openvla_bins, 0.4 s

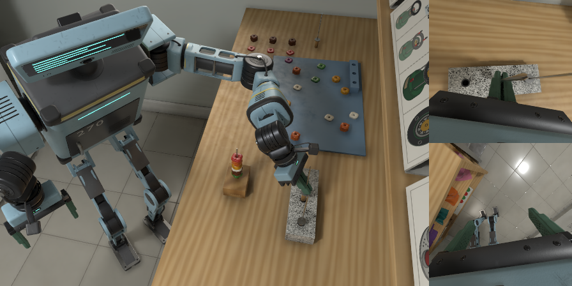R -385 198 925, 4 65 76, -78 50 -38, 110. L 266 132 1135, 55 72 43, -46 69 -56, 3. Base. Camera 1055, -4 -65 -76

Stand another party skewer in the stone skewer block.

128 128 128 128 128 128 255 128 140 140 128 128 128 0 128 128 128
